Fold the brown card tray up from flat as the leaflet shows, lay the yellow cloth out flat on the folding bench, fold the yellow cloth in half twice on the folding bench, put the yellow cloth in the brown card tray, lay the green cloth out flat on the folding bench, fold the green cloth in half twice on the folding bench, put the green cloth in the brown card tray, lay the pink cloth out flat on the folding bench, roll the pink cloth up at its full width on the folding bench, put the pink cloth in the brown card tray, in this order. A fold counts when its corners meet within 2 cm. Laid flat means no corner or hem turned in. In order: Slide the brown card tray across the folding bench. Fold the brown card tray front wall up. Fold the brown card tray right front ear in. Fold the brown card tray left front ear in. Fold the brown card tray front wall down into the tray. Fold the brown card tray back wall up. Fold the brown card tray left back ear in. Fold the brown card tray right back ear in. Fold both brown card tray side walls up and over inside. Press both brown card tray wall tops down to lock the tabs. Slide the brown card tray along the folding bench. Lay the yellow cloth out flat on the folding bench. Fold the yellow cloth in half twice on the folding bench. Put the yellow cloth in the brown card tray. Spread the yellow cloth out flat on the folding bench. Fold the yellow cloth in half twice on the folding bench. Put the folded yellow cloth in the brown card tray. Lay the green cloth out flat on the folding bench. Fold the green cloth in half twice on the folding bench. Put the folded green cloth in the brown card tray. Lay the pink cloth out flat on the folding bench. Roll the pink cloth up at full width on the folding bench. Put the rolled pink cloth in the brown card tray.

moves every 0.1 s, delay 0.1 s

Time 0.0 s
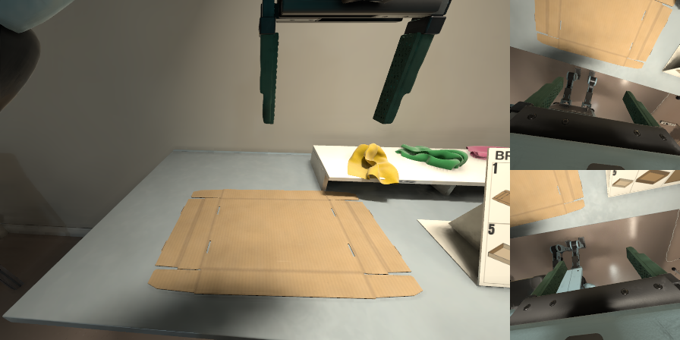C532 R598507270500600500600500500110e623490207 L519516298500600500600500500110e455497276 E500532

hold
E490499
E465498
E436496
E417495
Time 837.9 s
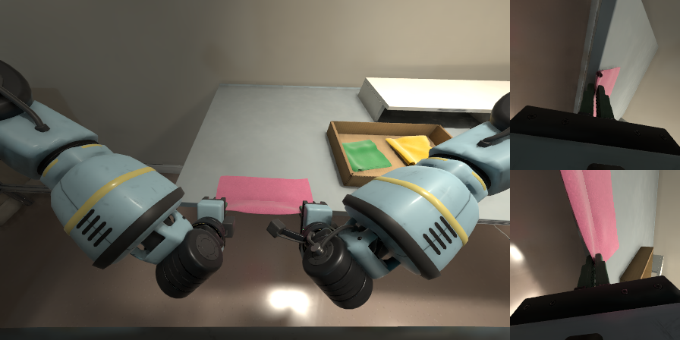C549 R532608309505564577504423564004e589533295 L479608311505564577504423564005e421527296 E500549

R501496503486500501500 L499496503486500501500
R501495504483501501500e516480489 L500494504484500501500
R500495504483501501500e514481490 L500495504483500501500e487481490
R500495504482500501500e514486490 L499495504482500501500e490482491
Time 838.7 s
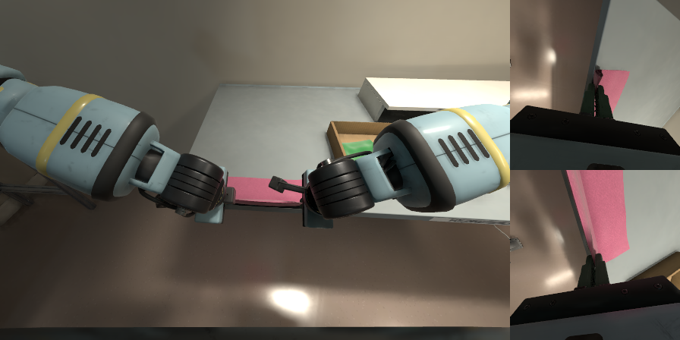C549 R532604312503592540506460592004e601522287 L479604314502592539506461592004e411514290 E500549

R501496504482500501500e503500499 L499497505482500501500
R501499504482500501500e500504501 L499500504482500501500
R501501504484500501500e497506503 L499501504483500502500
R501501503484500501500 L500501504484500502500
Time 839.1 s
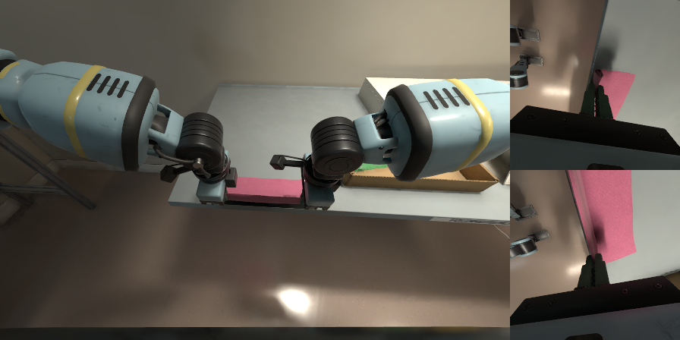C549 R532603314501599513506487599004e602522287 L479603316502599513506487599004e411516290 E500549

R502501504484500500500 L500500504485500501500
R501501504484500500500 L500501503484500501500
R500501504484500501500 L499500504484500502500
R500501504484500501500 L499501504484500502500
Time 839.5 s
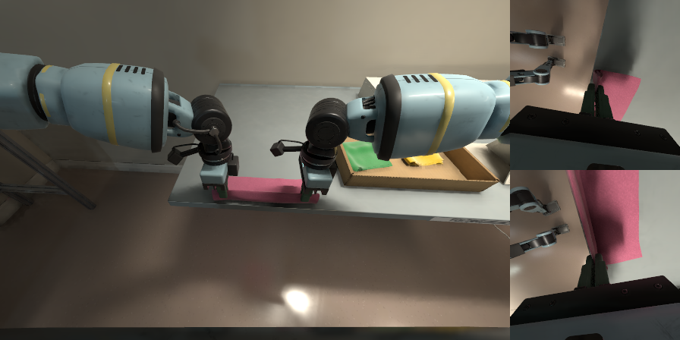C549 R532603315499599489506511599004e599526289 L480603318500599489506511599004e414522293 E500549

R501501505485500501500 L500501503485500501500
R501501504486500501500 L500502503486500501500
R501502503486500500500e486510507 L500502503486500501500
R501503503486500500500e484510507 L500503503486500501500
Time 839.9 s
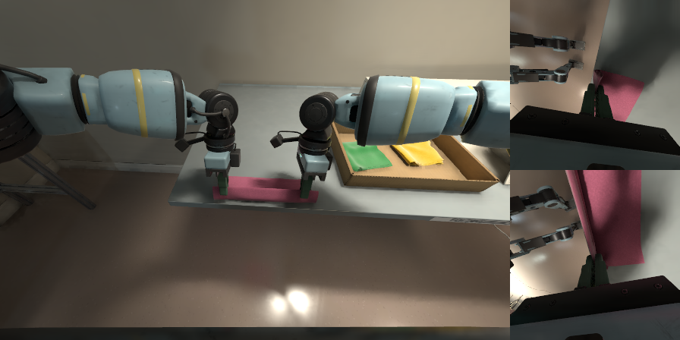C549 R532603317497594466506534594004e595532292 L480603320498594466506534594004e420529296 E500549

R501503504487500500500 L499503503487500501500
R500503504487500501500 L499503504487501502500
R500504503487500501500 L499503504486501502500
R501502504487500500500 L500502504487500501500
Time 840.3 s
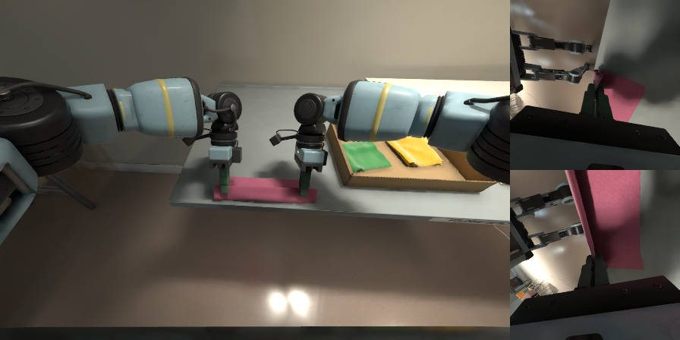C549 R532605319496585447505553584004e587539296 L480605321497585447506553584004e428537299 E500549

R501501504488500500500 L500502503488500501500
R500501502492500500500 L500501502493500501500
hold
hold
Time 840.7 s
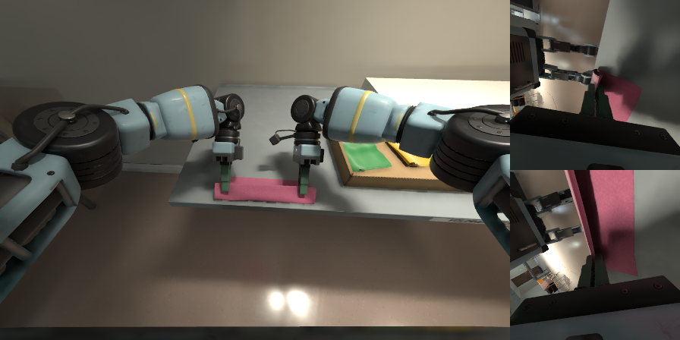C549 R533606320496574433505567574004e580544297 L480605323496574433505567574004e438545299 E500549

hold
hold
R500500501500500500514 L500501500499500500514
R500501501501500500500 L500501501500500500513
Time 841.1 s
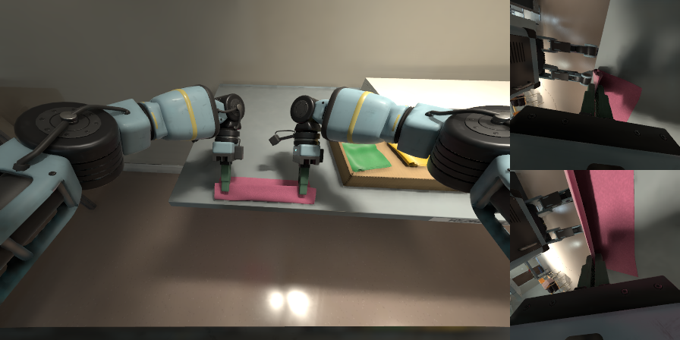C549 R533606320496574433505567574004e580545298 L480605323496575433505567574004e438545299 E500549

R500501502507500500500 L501500502507500500500
R500499503513500499509e516483496 L501499503514500500509
R500498503516500499500e518479495 L500498504516500499500e477477498
R500498503518500499511 L500498504517500498519e478476497
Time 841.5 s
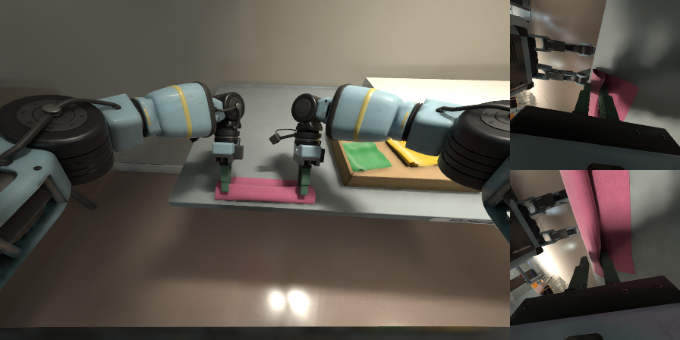C549 R533605321496581441505559581027e583541297 L480605323496581441505559581019e434541299 E500549

R501497505518500499500 L500497505518500499500
R501497505517500499506 L500497505518500499506
R500497503514500499500 L500497503514500499500
R499496502511500499506 L501496502511500499506
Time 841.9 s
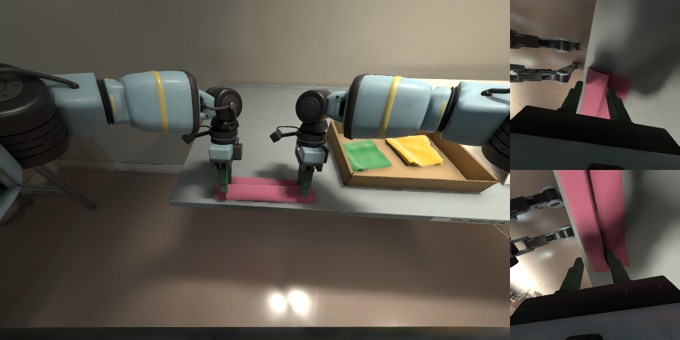C549 R533604323498594465506535593044e591533294 L480604326498594465506535593044e424531297 E500549

R500496501509500499500 L501496502509500499500
R500495500509500500505 L500495501509500499505
R499495498511500500500 L500495498511500499500
R499495496514500499505 L501495496513500499505
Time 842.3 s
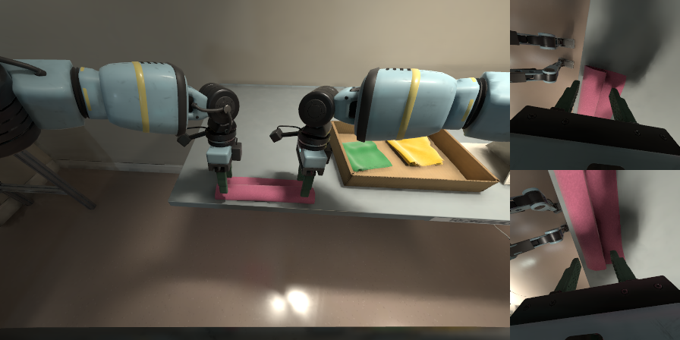C549 R533602323499598480506520598055e595528292 L480602326499598480506520598055e420526295 E500549

R499495494514500499500e509484492 L500495495514500499500
R499495495513500500500 L500495495514500499500e492480492
R499497497508500500500 L500497497508500500500
L501499500503500500500
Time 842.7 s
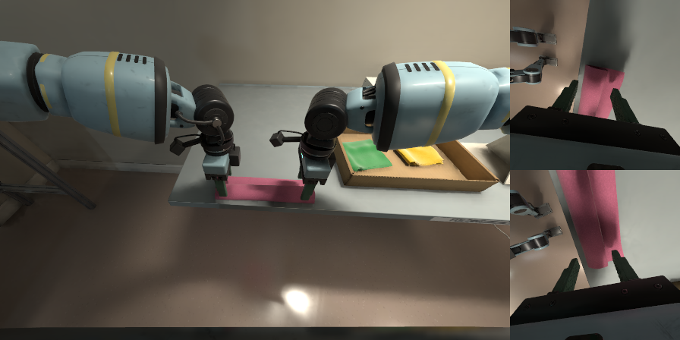C549 R532600321500600501506499600060e599522289 L480600324500600501507499600060e415518292 E500549

R500501500 L500501500500500500500
R500500500
R500500499501500500500 L500500500501500500500
R500502497506500499500 L500501497506500500500
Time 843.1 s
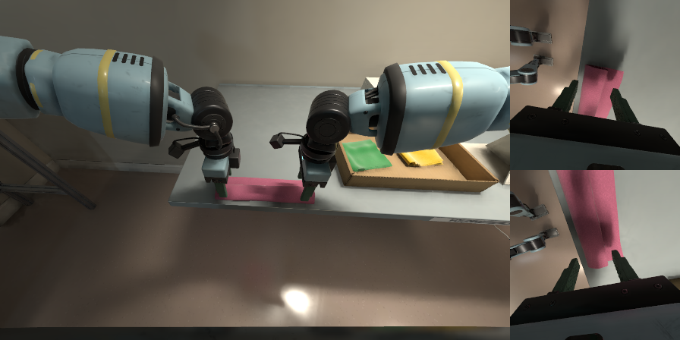C549 R532600321500600503506497600060e599522288 L480600324500600503507497600060e415517292 E500549

R500503495511500498505 L499503494511500499504
R499503494513500499500 L499503493513500499500
R499502494514500499500 L499503493513500499500
R500503493514500499500 L499503494513500499500e496497497
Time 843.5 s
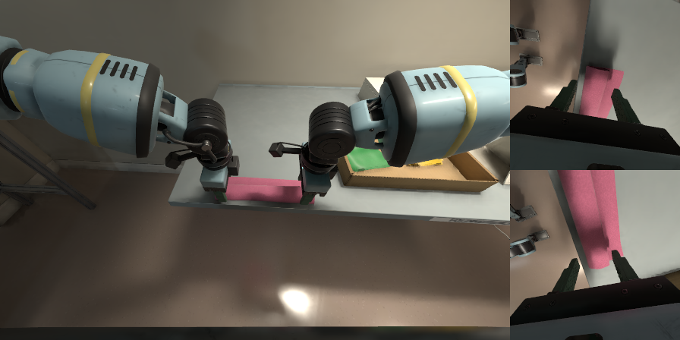C549 R532601319501598517506483598060e600520287 L480601322501598517506483598064e414514290 E500549

R500504493513500499505 L499504494513500499500e495504500
R500506496514500499505 L500506496514500499500e499506502
R499509498515500499497 L501509498515500499503
R500511497514500499500 L501511498515500500500
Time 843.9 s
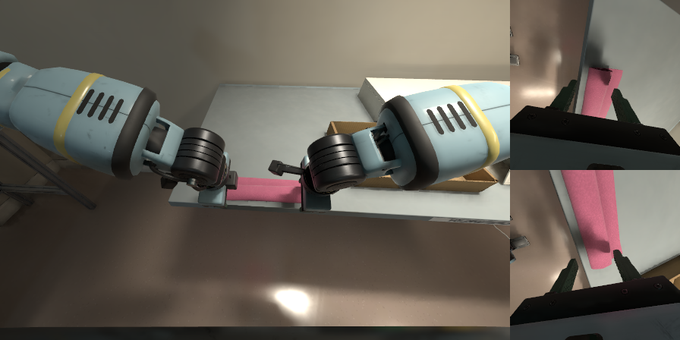C549 R532603317503592538506462592066e599519287 L480603320503593538506462592064e412514290 E500549

R501509498515500499500 L501509498515500499495
R501509498515500499500 L500509498515500499500
R499510498514499499500e487512509 L500509498514500499500
R499514499509499500500e488513507 L500514499509500499500
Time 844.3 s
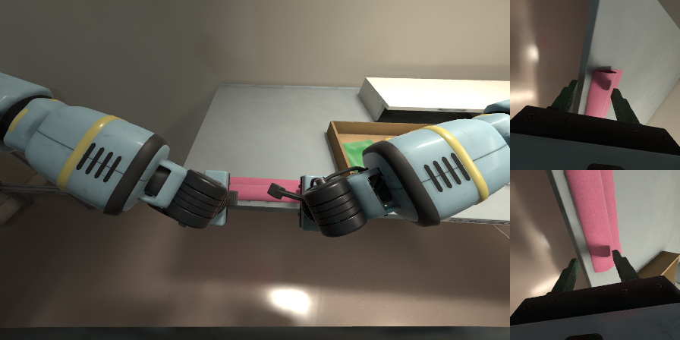C549 R532607316504581558505442581062e596524290 L480607319504582558505442581062e415519293 E500549

R499518500503500500500 L500518500e507515505
R500514500 L500514500
R500506500 L501506501
R500505499 L499507499
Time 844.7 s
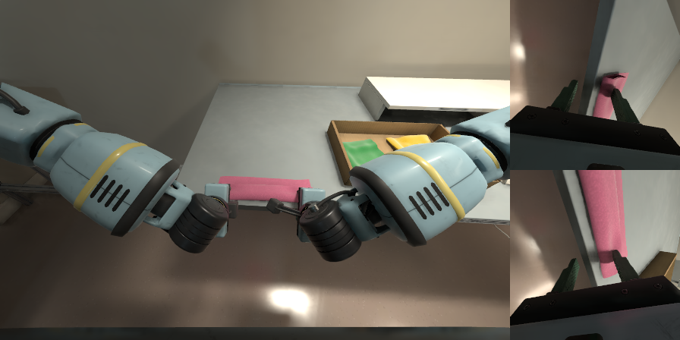C549 R532613315504576564505436576062e592528293 L480612318505576564505436576062e418524294 E500549

R500504499 L499505499
R501504496 L499503496
R501503492 L499503493
R500503490 L499503491
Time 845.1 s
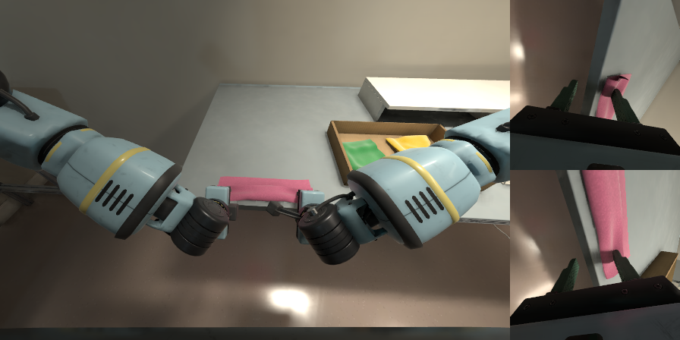C549 R532614315504576565505435576063e592529293 L480614318505576565505435576063e418525295 E500549

R499503490 L499502490
R500503491 L499502490
R500503490 L499503489
R500503490 L499503489
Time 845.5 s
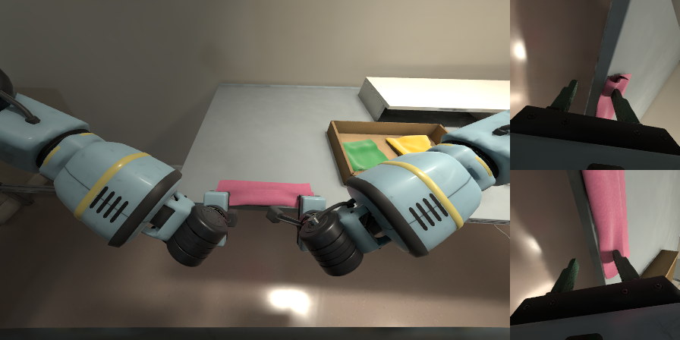C549 R531614311504576565505435576063e591530294 L480614314505576565505435576063e418526295 E500549

R500503490 L498502490
L498502494
hold
hold
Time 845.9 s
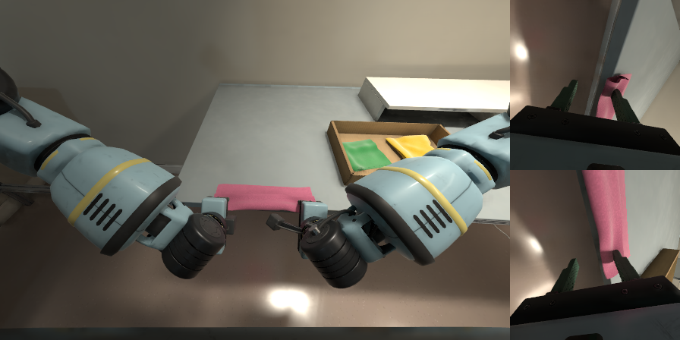C549 R531614308504576565505435575063e590531294 L480614311505576565505435576063e418527296 E500549

R501499502504500500490 L500498502504500500490e505500501
R502495505510500499483 L501494505510500500483e509502503
R501495507511500499500 L501494507512500499500e509505503
R500498507510500499493 L500497507511499499493e509507503
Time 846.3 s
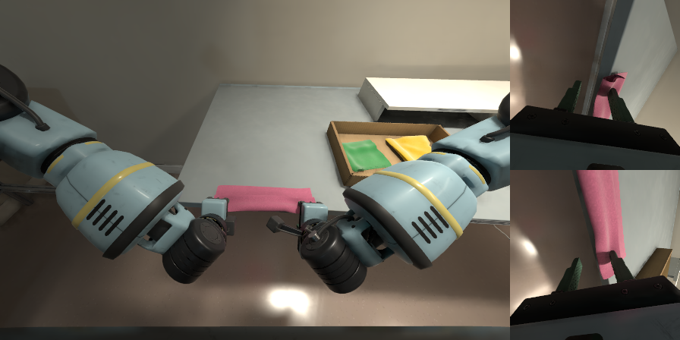C549 R532614310504570571504429570046e589533295 L480614312505571570505429571046e420528296 E500549

R501498507510500499500 L500498507510500499500
R501496507510500499493 L501496507509500499493
R500495506507500500500e492500501 L501496506507500500500
R500496503503500500493 L500497504504500500493
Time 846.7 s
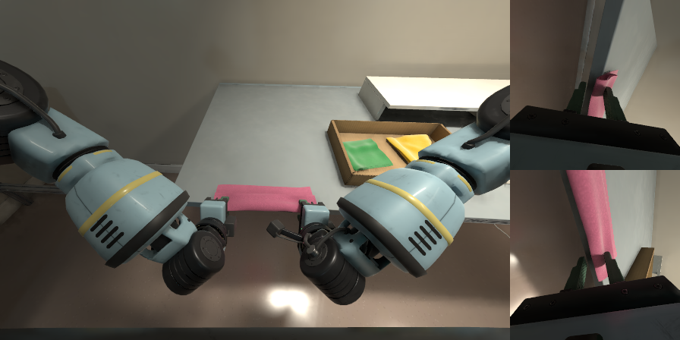C549 R532611312505558581503419558032e585534296 L480611315506559581503419559032e423530297 E500549

R500496500 L500496501
R500497499500500500496 L499497498500500500496
R499496499 L500496499
R499497499500500500496 L500498499500500500497
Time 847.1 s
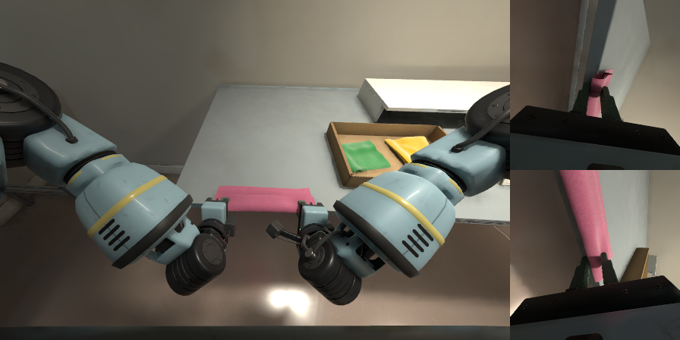C549 R532611313505556582503417556021e585535296 L480611316506556583503417556021e424531297 E500549

R500498499 L500498499
R500498499 L500498499
hold
hold
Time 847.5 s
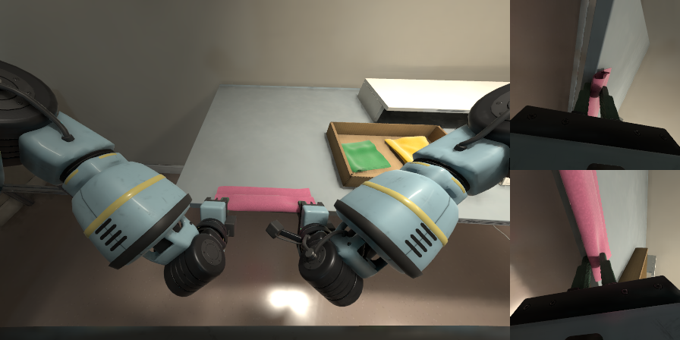C549 R532610313505556582503417556017e585535296 L480610315506556583503417556018e424530297 E500549

hold
R500501499500500500494 L500500500500500500493
R500501499500500500491 L500501499500500500491
R500500499 L500500498499500500500
R500500499498500500495 L500500498498500501495
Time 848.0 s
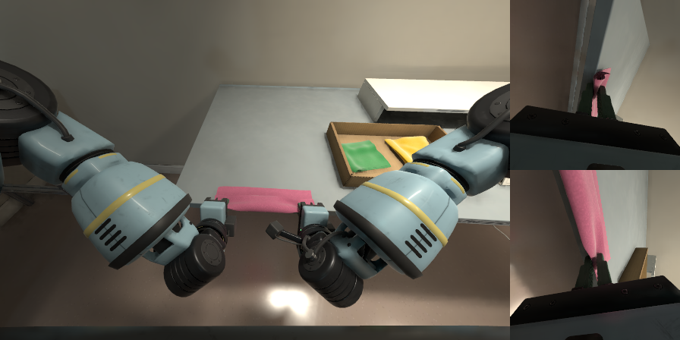C549 R531610312505556583503417556008e584535296 L480610315506556583503417556008e424530297 E500549

R500500498 L500499499498500501500
R500501498497500500500 L500501499497500500500
hold
L500501500
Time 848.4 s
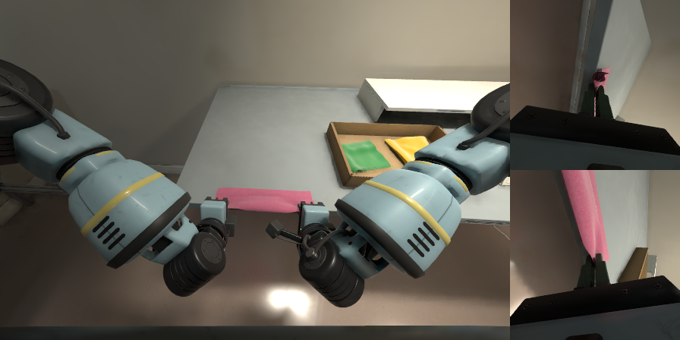C549 R531610312505558582504418558005e585534296 L480610315505558581504419558005e424529297 E500549

hold
hold
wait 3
R501500499496500500500 L500499500496500500500
R501498499492500500500 L499497499493500501500
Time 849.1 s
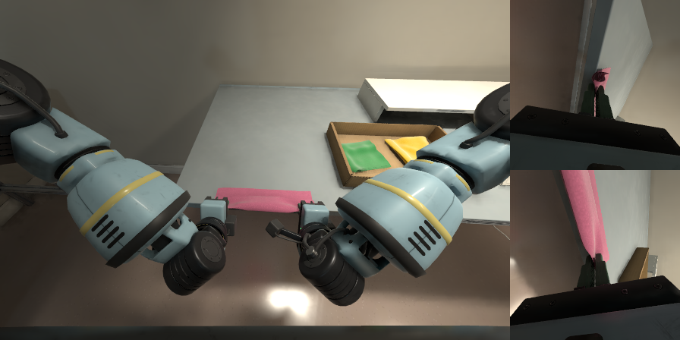C549 R531610312505559581504419559005e585534296 L480610315505559580504419559005e423529297 E500549

R501497499491500500500 L499496499492500501500
R501496500491500501500 L499496500491500500500
R501496502488500501500 L499496503488500501500
R501495504485500501500 L499496504485500501500
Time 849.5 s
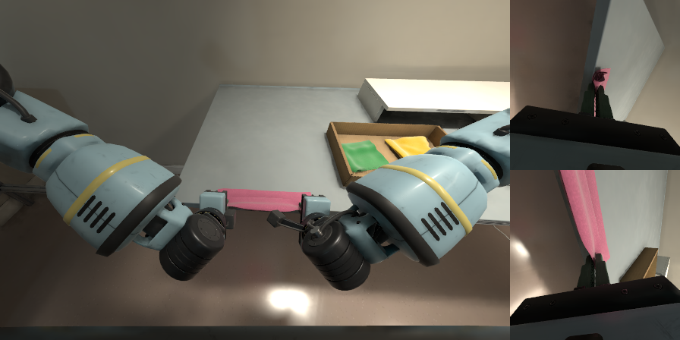C549 R532608312504570572504428569004e590530294 L480608315505570572505428569004e419525295 E500549

R502495505483500501500e515480489 L499495504483500501500e488480491
R502495505483500501500 L499495505482500501500e491480491
R501496505483501501500 L499496505483499501500
R501498505482501501500 L499498504483499501500
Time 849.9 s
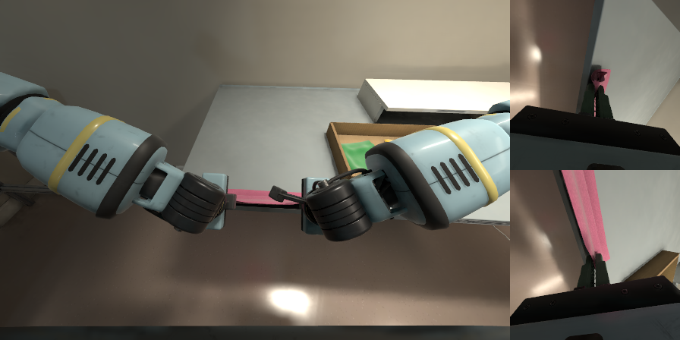C549 R532606314503585552505448585004e597522290 L480606317504586552506448585004e414517292 E500549

R501498504482500501500 L499499504482500502500
R501498504483500501500 L499498505482500502500
R501498504483500501500 L499497505483500501500
R501499504482500501500 L499498504483500501500
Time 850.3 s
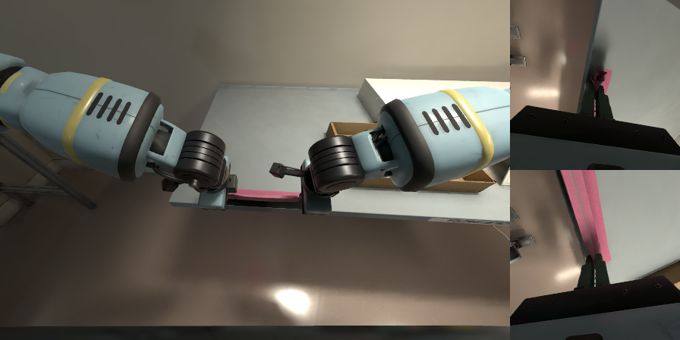C549 R532605316502596528506472596004e600520287 L480605319502596527506473596004e413514290 E500549

R501500504483500500500 L499500504483500502500
R501501504484500500500e495505504 L500502503484500502500e507510505
R501501504485500501500e494506505 L500502503485500501500e508510505
R500500504485500501500 L499501504485500501500
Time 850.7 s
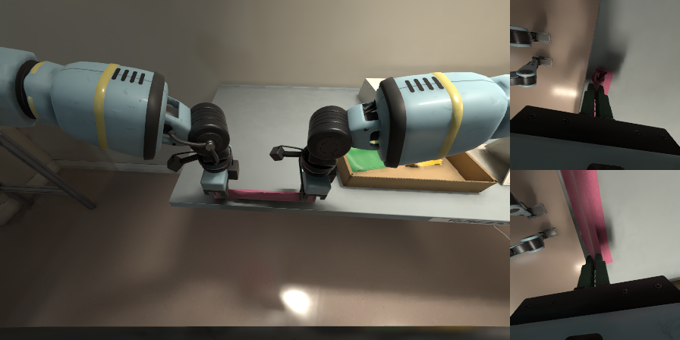C549 R532604317500600502506498600004e599521288 L480604320500600503506497600004e414518292 E500549

R501500504485500500500 L500500504485500501500
R502501503485500500500 L500501503485500501500
R501500504485500501500 L500500504485500502500
R501500504485500501500 L500500504485500502500
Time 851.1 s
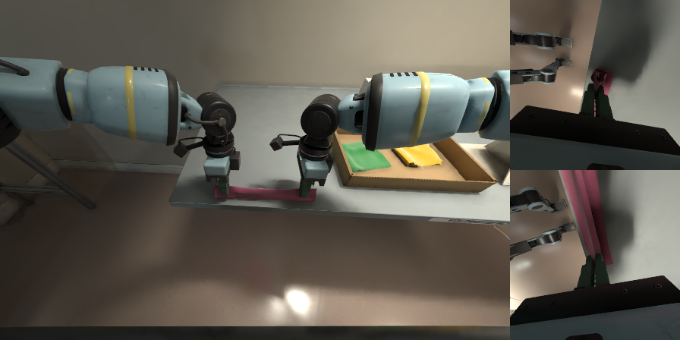C549 R533605319499598479506521598004e596526291 L480605322499598480506520598004e417524295 E500549

R501501503486500501500 L500501503485500501500
R500502503486500501500 L500502503486500501500
R500503503486500500500e483511507 L500503504487500501500
R500503503487500500500 L500503504487500501500
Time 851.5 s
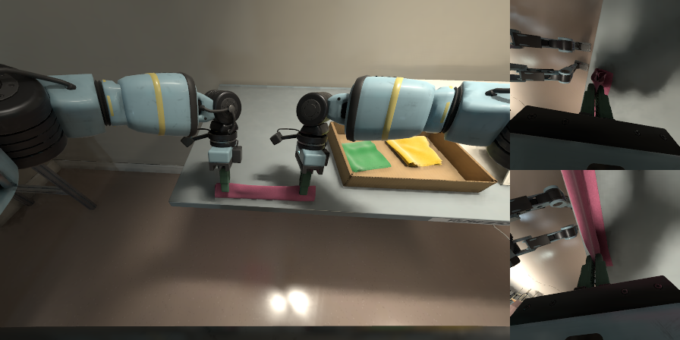C549 R533605321497591458505542591004e591533294 L480605323498591458506542591004e424532298 E500549

R500502503487500500500 L500502503487500501500
R501502503486500501500 L501502503487500501500
R501503504487500501500 L500503503486501501500
R500503504488500500500 L500502503487501501500
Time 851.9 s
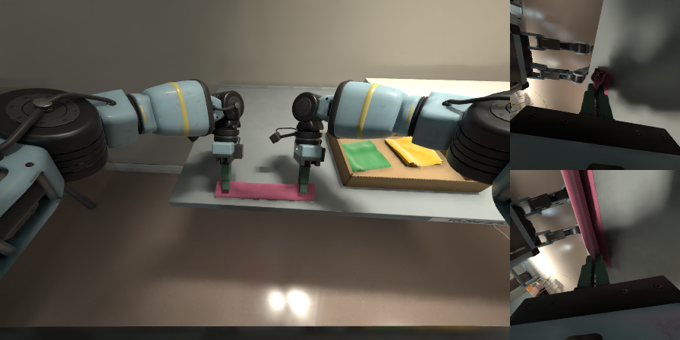C549 R533606322496580440505560580004e583539297 L480606325497580440505560580004e434540299 E500549

R500502502492500500500 L500501502493500501500
L500501501498500501500
hold
hold
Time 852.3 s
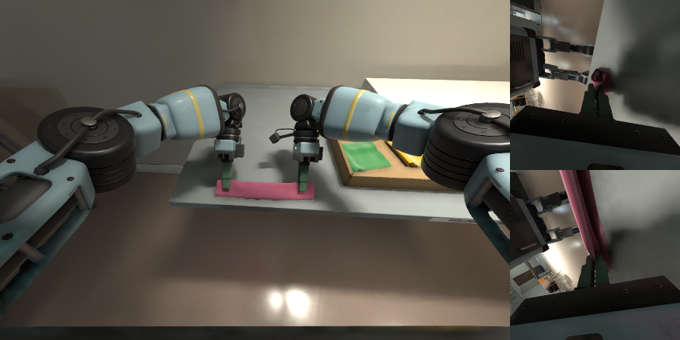C549 R533606323495574433505567574004e577544298 L480606326496574433505567574004e443546299 E500549

R500501504 L499502504
R500501507 L500502507
R501502507 L500502506
R501503505 L500502504
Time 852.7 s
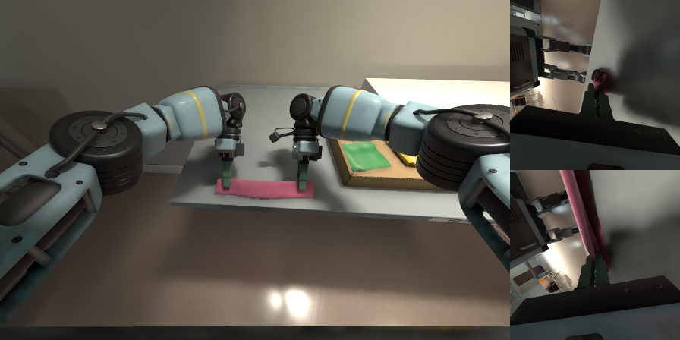C549 R533606325495574433505567574004e575545299 L480607327496574433505567574004e445548299 E500549

R500502504 L500502504
R500502503 L500503503
R500502502 L500502502
hold
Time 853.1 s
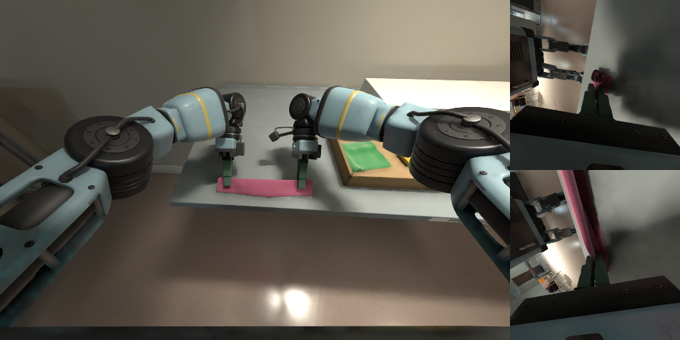C549 R533607326496574433505567574004e573546299 L480607329496574433505567574004e448549298 E500549

hold
hold
R500498497497500500500 L499499496496500501500e511499498
R500495494493500500500 L499496493492500501500e519498497
R500495493493500500500 L500494493493500500500e517497497
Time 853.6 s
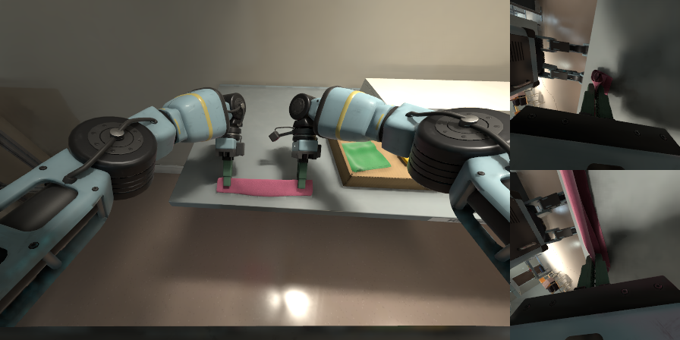C549 R533607326495573432505569573004e572547299 L480608328496572431505569572004e451550298 E500549

R500496493494500500500 L500494494495500500500e511495498
R500494494495500501500 L499494494496500500500e504492500
R500497493495500501500 L499497492496500500500
R500496495497500500500 L499496494497500500500
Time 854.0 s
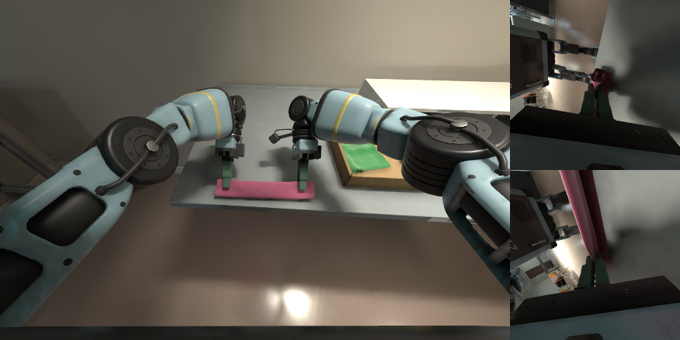C549 R533605323495566425504575566004e571548299 L480605325496566425505575566004e456547297 E500549

R500498494497500500500 L499497495497500501500
R500499494497500500500 L500499495497500501500
R500499495 L500499495498500500500
R500499497499500500500 L499499497499500500500
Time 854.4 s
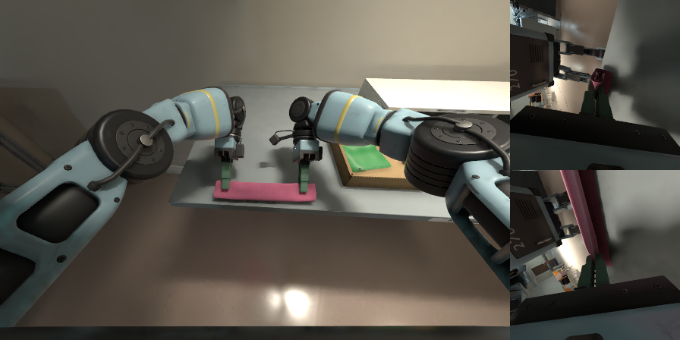C549 R533604320495562422504578562004e573548299 L480604323495563422504578563004e454546298 E500549

hold
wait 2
L500500500
hold
R500503500502500500500 L500503501501500500500
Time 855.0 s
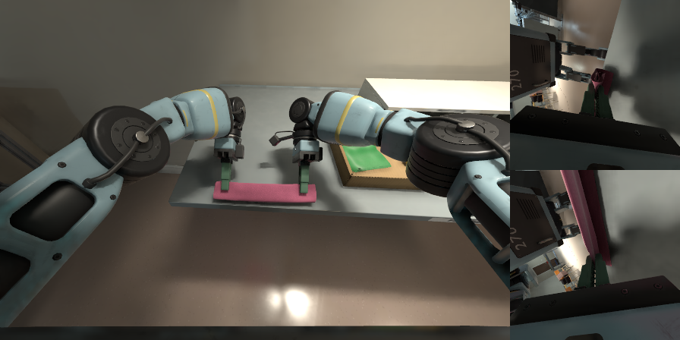C549 R533604319495562421504579561004e573548299 L480603322495562422504578562004e454545298 E500549

R500506501503500500500e502496500 L500507502503500500500
R501506502503500500500 L500507502503500500500
R500505502503499500500 L500504502503500500500
R500504503503500500500 L500503503e496501499
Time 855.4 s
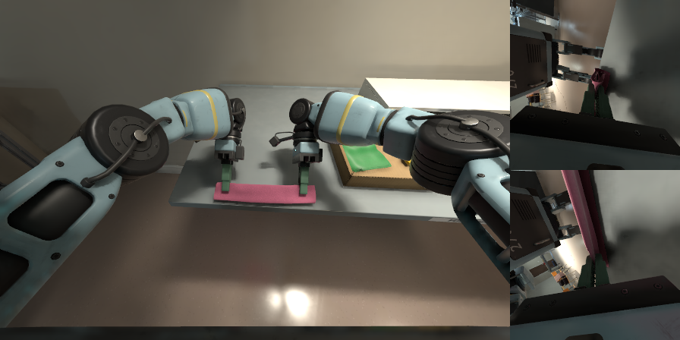C549 R533605320495564424504577564004e574547299 L480605322495564424504577564004e453544298 E500549

R500503503502500499500 L500503503502500500500e496504500
R500503504503500499500 L500503504503500500500e497502500
R500504504503500500500 L500503505504500500500e498500500
R501504504503500500500 L500503505504500500500e498500501
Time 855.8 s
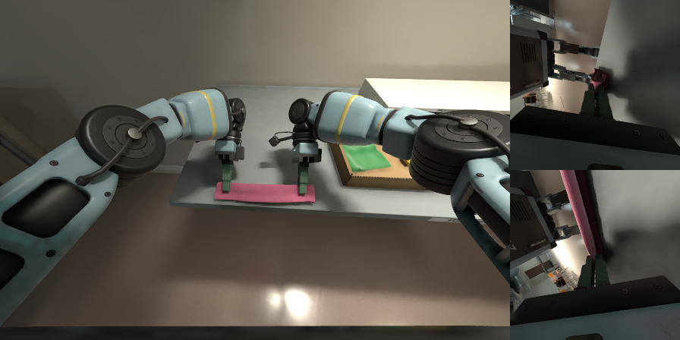C549 R533607321495567426504574567004e573547299 L480607324496567426504574567004e452545298 E500549

R501504504503500499500 L500503505503500500500e498500501
R501502503 L500502503e499500500
R501500501501500500500
hold
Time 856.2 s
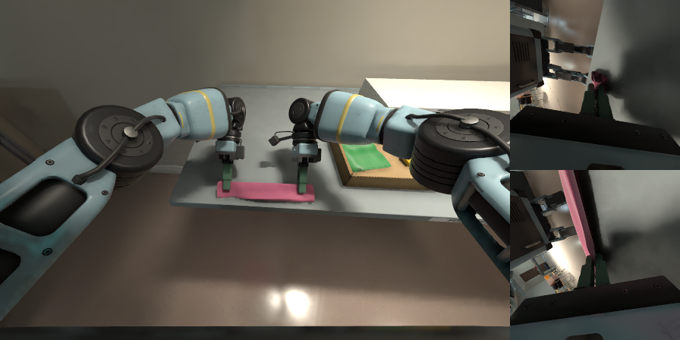C549 R533607323496570429505571570004e573547299 L480607325496570429504571570004e451545298 E500549

hold
R500500501502500500514 L500500501502501500514
R500499502505500500513 L500499501505500500513
R500498503510500499500 L500498502510500499500e478476502
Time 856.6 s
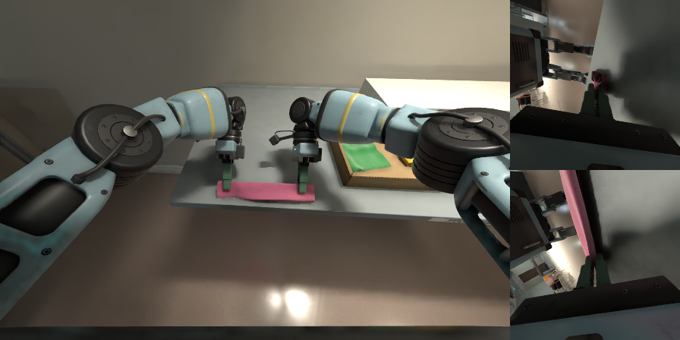C549 R533607323495571430505570571013e575546299 L480607326495571430505570571010e451544298 E500549

R500497503514500499510 L500497503514500499510e471474502
R500497504516500499500 L500497504517500499500e470473500
R500498504518500499520 L500497504518500499514
R500496505518500499500 L500496505518500499500e473477496
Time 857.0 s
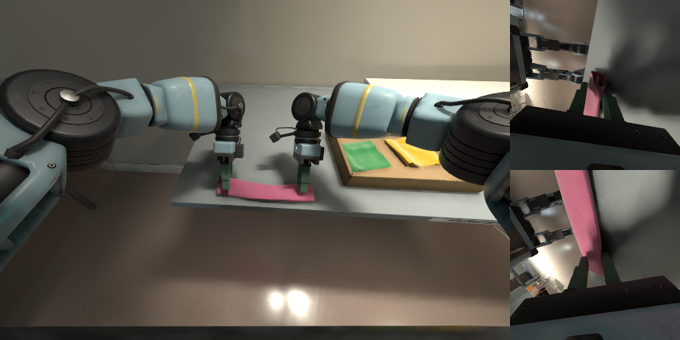C549 R533607324497583445506555583027e582539297 L480607327496583445505555583027e440534299 E500549

R500497504517500499507 L501497504517500499507e474485496
R500496503514500499500 L501495503514500498500
R500494502511500499507 L500493502511500499507
R500496500509500499500 L500496500509500500500
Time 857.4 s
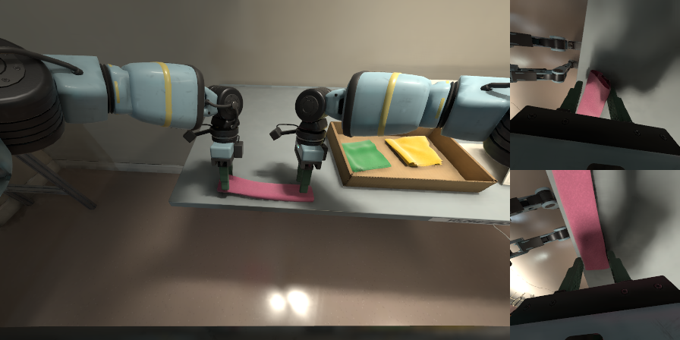C549 R533605326498595468506532595045e589531294 L481605329498595468506532595045e429524297 E500549

R499495500509500500505 L501495500509500499505
R499494498509500500500 L501494498509500499500
R499493496510500500506e509485493 L500493496510500499506
R499493495510500499500 L500493495510500499500e488486493
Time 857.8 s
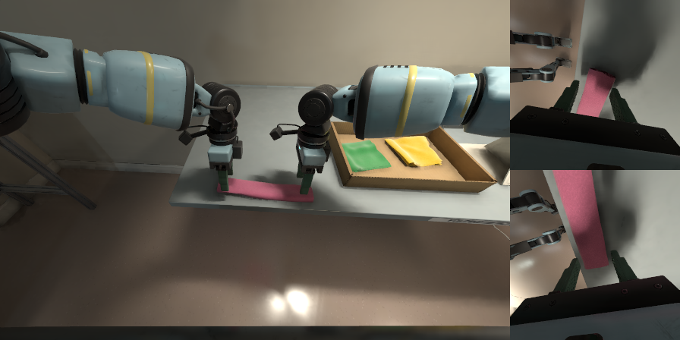C549 R533603326499598482506518598057e593526292 L481602328499598482507518598057e426518295 E500549

R500492495510500499505 L500492495510500499505e487490494
R499492495511500499500 L500492496510500499500e488489494
R499493496510500500500 L500492496510500500500e490491494
R500496497506500500500 L500496497506500500500
